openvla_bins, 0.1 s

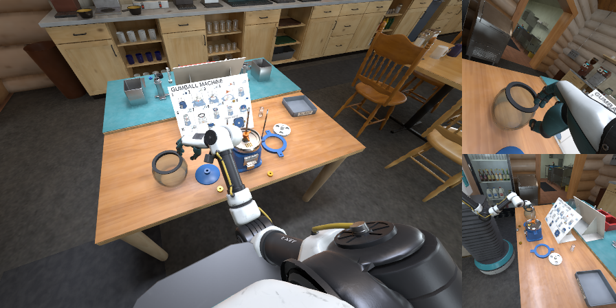R -177 2 704, -39 53 76, -86 -50 -9, 31, tips 15 23 124, 24 69 125, 6 70 125, -10 40 63, -22 40 57. Base. Head -25 48. Camera 711, 2 -64 -77

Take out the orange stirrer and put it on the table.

141 126 127 122 137 149 80 128 128 128 128 128 128 128 128 128 128 128 128 128 128 128 128 128 128 128 128
